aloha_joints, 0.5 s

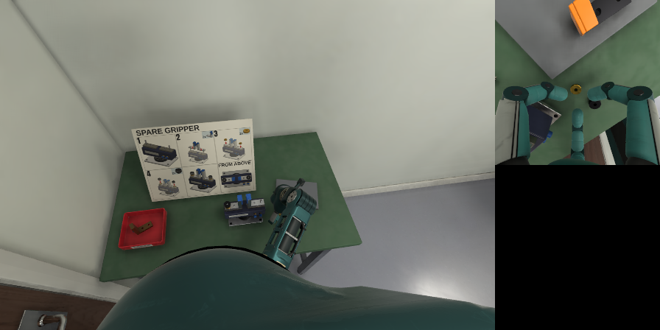R joints 48 7 91 30 -71 130, 378 -253 30, 0 0 -100, -100 2 0, 34, tips 0 -26 136, 22 13 136, -22 13 136. Torso joints 811. Base. Camera 98 -23 845, 54 -18 -82, -32 -95 0
[0.838, 0.120, 1.583, 0.521, -1.231, 2.268, 0.23, 0.000, -0.026, 0.136, 0.022, 0.013, 0.136, -0.022, 0.013, 0.136, 0.811, 0.000, 0.000, 0.000]

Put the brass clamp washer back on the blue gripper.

[0.830, 0.121, 1.522, 0.529, -1.175, 2.242, 0.24, 0.000, -0.026, 0.136, 0.022, 0.013, 0.136, -0.022, 0.012, 0.136, 0.811, 0.000, 0.000, 0.001]
